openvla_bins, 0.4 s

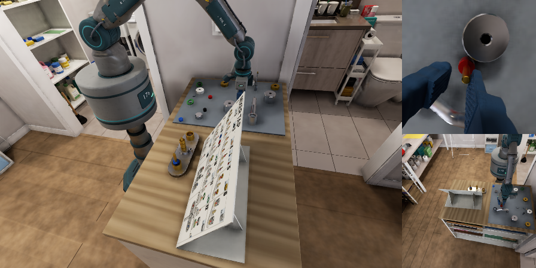R 188 -151 914, 8 71 70, 24 -70 67, 23. Base. Camera 615, -8 -71 -70

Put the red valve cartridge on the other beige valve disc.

129 133 133 126 126 127 66 128 128 128
